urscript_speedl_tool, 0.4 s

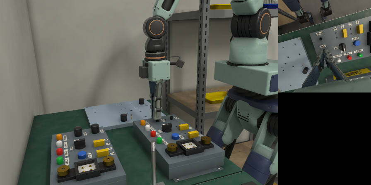R 48 287 732, 0 100 0, 33 0 -94, 5. Base. Camera 348, -1 28 96, 100 3 0

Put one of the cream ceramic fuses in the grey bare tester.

speedl(in_tool([0.001, 0.000, 0.001, 0.00, 0.00, 0.00]), a=5)
rq_move(218)
set_base([0.000, 0.000, 0.000])
